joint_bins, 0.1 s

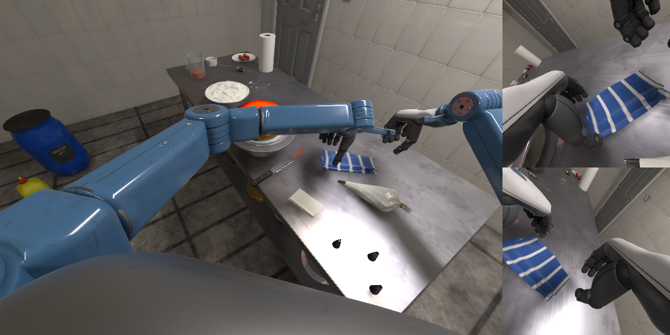R joints 46 44 -29 88 56 -75 1, 850 -395 118, 0 0 -100, 94 33 0, 44, tips 22 34 177, 30 99 178, 6 100 178, -17 100 172, -39 102 155. L joints 76 2 -85 75 39 -82 77, 817 -185 64, -1 2 -100, -100 -3 1, 105, tips 21 -3 177, 30 -129 178, 5 -129 178, -18 -130 173, -38 -128 154. Torso joints 379. Camera 136 15 651, 65 16 -75, 23 -97 0

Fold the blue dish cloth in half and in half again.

128 128 128 128 128 128 128 82 128 128 128 128 128 128 128 128 128 128 128 128 128 128 128 128 128 128 128 128 128 128 197 128 128 128 128 128 128 128 128 128 128 128 128 128 127 128 128
